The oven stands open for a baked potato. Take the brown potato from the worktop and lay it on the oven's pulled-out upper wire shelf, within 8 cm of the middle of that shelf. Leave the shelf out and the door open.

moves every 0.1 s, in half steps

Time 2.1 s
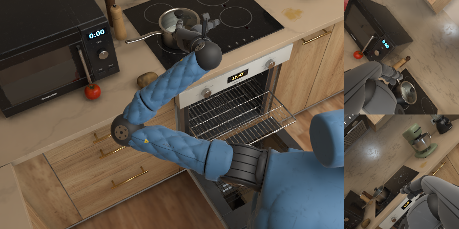C553 R635728443404524512516514598096t517487622i529606624m506607625r482607621e713762363 L508691477542527587589467468096t517513622i529394624m506393625r482393621e456716401

R501498496 L501498496
L492506499500504502500
L478522500501508504500
L465540504501514506500e524632524
L452556508500520510500e532642503
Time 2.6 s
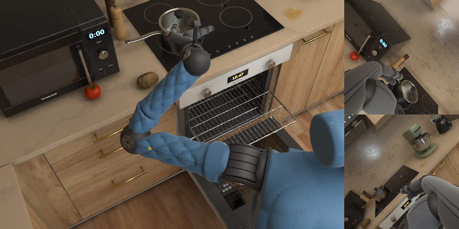C553 R635728444404524512516515598096t517487622i529606624m506607625r482607621e713762363 L503698478548529583587470460096t517513622i529394623m506393625r482393621e460734405

R500496498 L440566508502524514500e539642482
L436572509503526517500e544628467
L435574511505528519500
L437576512505528519500
L439576512505526521500
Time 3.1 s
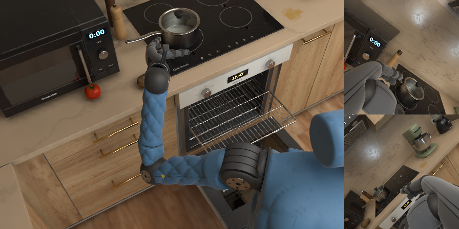C553 R635728444404524512516515598096t517487622i529606624m506607625r482607621e713762363 L485719481563535569577485438096t517513622i529394623m506393625r482393621e471766396

L439576514507524521500
L441578514507522521500
L441578514506518523500
L443578515506512523500
L444578517506506523500
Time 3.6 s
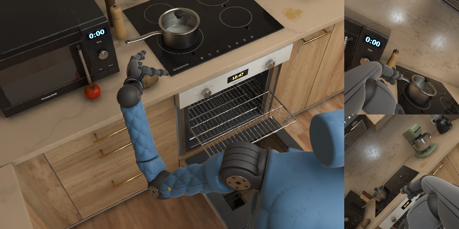C553 R635728444404524512516515598096t517487622i529606624m506607625r482607621e713762363 L469742486566545561566504425096t517513622i529394623m506393625r482393621e476776388

L446580517505502521500
L449580516505498521500
L449582516505494521500
L448580518503492519500
L453574516501494516500
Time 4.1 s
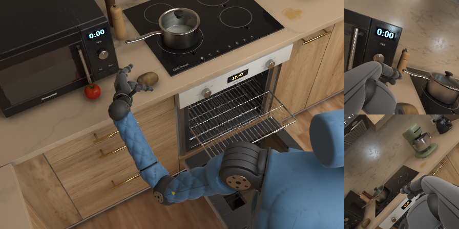C553 R635728444404524512516515598096t517487622i529606624m506607625r482607621e713762363 L454765492555554564566519427096t517513622i529394623m506393625r482393621e480780385

L461566516502494512500
L470552511500494510500
L478536509501496506500
L487518504501498504500
L496506499500498502500
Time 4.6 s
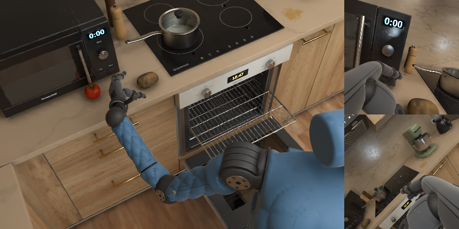C553 R635728444404524512516515598096t517487622i529606624m506607625r482607621e713762363 L447777495549557566567524430096t517513622i529394623m506393625r482393621e482781386

hold
hold
hold
hold
hold
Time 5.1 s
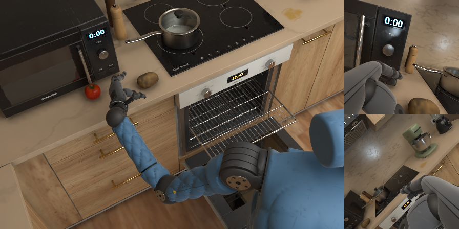C553 R635728444404524512516515598096t517487622i529606624m506607625r482607621e713762363 L447777495549557566567524430096t517513622i529394623m506393625r482393621e482781386

L503492496
L503492494
hold
hold
L500496498
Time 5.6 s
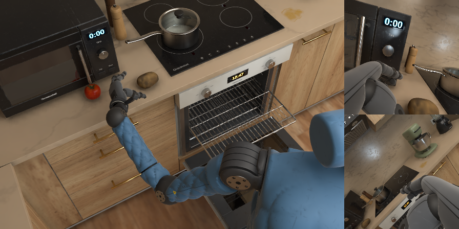C553 R635728444404524512516515598096t517487622i529606624m506607625r482607621e713762363 L447776494549557566567524430096t517513622i529394623m506393625r482393621e482781386

hold
L506504511
L514516527
L519526542
L524532551
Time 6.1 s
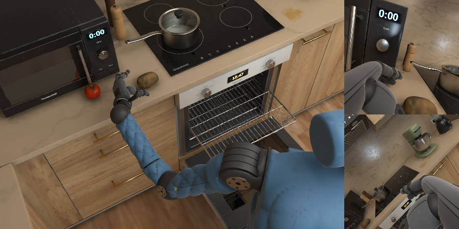C553 R635728444404524513516515598096t517487622i529606624m506607625r482607621e713762363 L450781502549557566567524430096t517513622i529394623m506393625r482393621e483781390

L529536554
L534540552t500499501i500501501m500502500r500502500
L534538548t500493502i499507501m500507500r501507500
L531532542t500489501i499511501m500512500r501512500
L525524531t500487501i499514501m500512500r501512500
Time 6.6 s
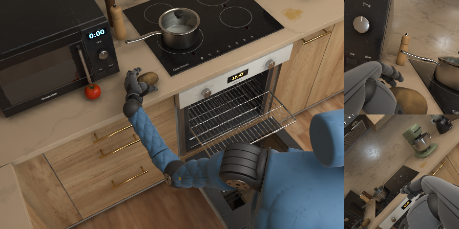C553 R635728444404524512516515598096t517487622i529606624m506607625r482607621e713762363 L459792516549557566567524430084t517504624i528404625m506402625r483403621e489781400

L519516519t500487500i499512500m500512500r501512500
L511506510t500488500i499511500m500512500r501512500
Lt500488500i499511500m500512500r501512500
Lt500487500i499511500m500512500r501512500
Lt500501500i499512500r501512500
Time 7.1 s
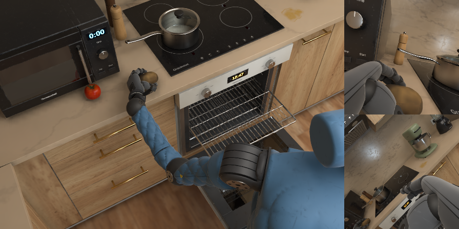C553 R635728443404524513516514598096t517487622i529606624m506607625r482607621e713762363 L460793518548557566567525430054t517490624i526421625m506417625r484415621e490781402

Lt500492499i500502499m500502499r501508500
Lt501478497i500506498m500504498r500505500
Lt503463493i499511498m500506498r500503500
Lt503467493i499514498m500510498
Lt503468493i498519497m500516498r501507500
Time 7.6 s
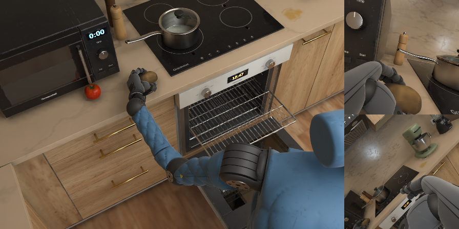C553 R635728443404524513516515598096t517487622i529606624m506607625r482607621e713762363 L460793518548557567567525430051t516485623i527420625m506415625r484417621e490781402

Li498521496m500517497
hold
Lt504469493
hold
hold
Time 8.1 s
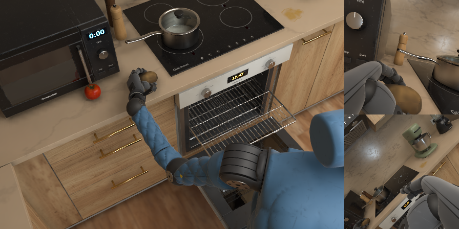C553 R635728444404524512516515598096t517487622i529606624m506607625r482607621e713762363 L460793518548557567567525430051t516485623i526421625m506416625r484418622e490781402

L505490495
L512472492
L526452488
L546444481i499519497r500505499
L571452474
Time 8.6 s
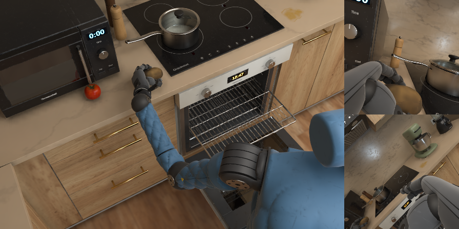C553 R635727444404524512516515598096t517487622i529606624m506607625r482607621e713762363 L468784515548557566567524430051t517486624i526421625m506416625r485424621e492783399

L590464471500498500500
L600476470502496498500
L604488471502496498500
L606498473500496500500
L603502477500494500500e579530479
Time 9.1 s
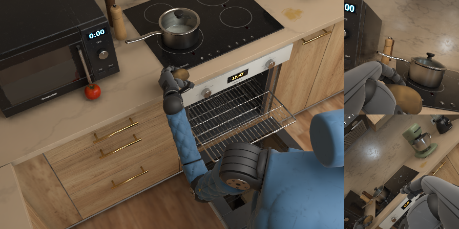C553 R635728444404524512516515598096t517487622i529606624m506607625r482607621e713762363 L495781508545557569571524433051t517486624i526421625m506416625r485425621e509794392

L605508481502494498500e558522471
L605514481500494498500e538516466
L602518483500494498500e534512467
L602520487502492498500e537510474
L603526491502494500500e540508480
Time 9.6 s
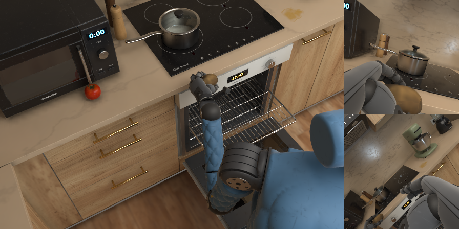C553 R635728443404524512516514598096t517487622i529606624m506607625r482607621e713762363 L524786504541556573576524439051t517486624i526421625m506416625r485425621e522798383

L602530495500494500500e540506489
L597532500500494498500e539502496
L597534504500494498500e536500504
L594538510500494498500e530498513
L591542515500494500500e526496525
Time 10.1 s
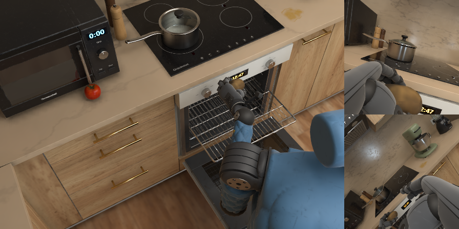C553 R635728443404524513516515598096t517487622i529606624m506607625r482607621e713762363 L550797506537555575580523444051t517486624i526421625m506416625r485425621e533799382

L580538520500496500500e519494532
L566534519500496500500e512492537
L546526516e502492535
L530516513e495494530
L513508506500500498500e495496519
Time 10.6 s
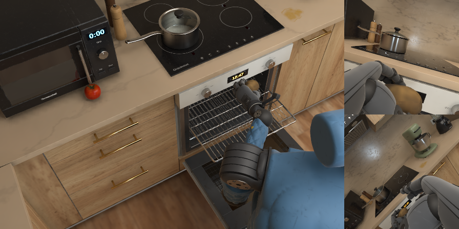C553 R635728443404524512516515598096t517487622i529606624m506607625r482607621e713762363 L565805511535555576581524446051t517486624i526421625m506416625r485425621e536798390

Le499498508
L498496498500500500500
hold
hold
R498504498 L498502498e490504511
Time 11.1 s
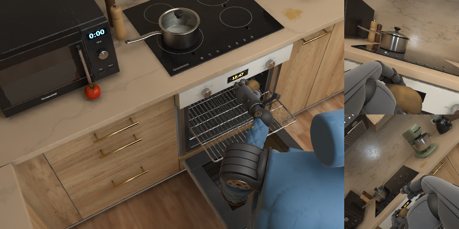C553 R635728443404524513516514598096t517487622i529606624m506607625r482607621e713762363 L565805511535555576581523446051t517486624i526421625m506416625r485425621e535797391

R498514498e504512501 L498514498e475512516
R498526500e508520501 L498526500e470522519
R498534500e510530504 L498534500e470532521
R498542500e508538503 L498542498e472538522
R498548498e506544499 L500548498500500500500e474538520
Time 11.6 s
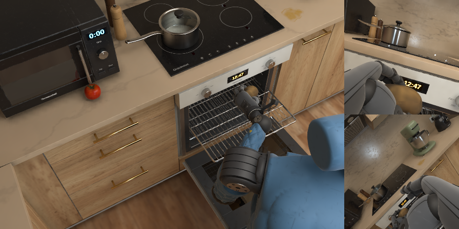C553 R635738444404524513516515598096t517487622i529606624m506607625r482607621e715769363 L565815511534555576581523447051t517486624i526421625m506416625r485425621e528804395

R500546498e506544499 L500546498e479536519
R500542498e506540503 L498542498e484538513
R498538498e505540507 L498538498e492540509
R498536498e505540509 L498534498e497542508
R498536498e507540509 L498536498e499542506
